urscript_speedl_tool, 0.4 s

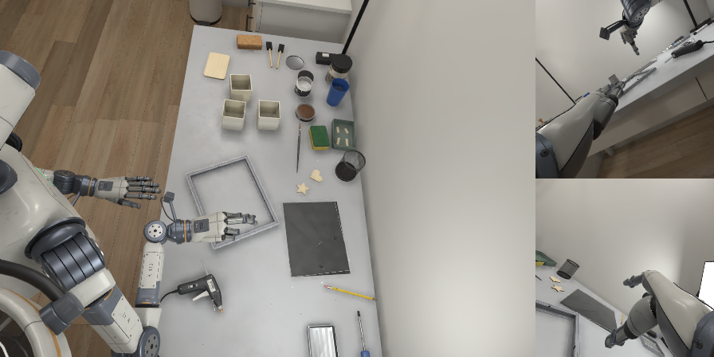R 41 906 305, 76 64 11, 64 -77 9, 96, tips 15 -12 123, 23 101 126, 6 106 125, -10 40 66, -21 40 59. L -289 1068 419, 55 83 -4, -83 55 -6, 29, tips 55 -104 74, 27 -144 97, 4 -153 101, -17 -145 97, -40 -123 85. Camera 1821, 12 88 45, 99 -14 0

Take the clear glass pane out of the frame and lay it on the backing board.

halt
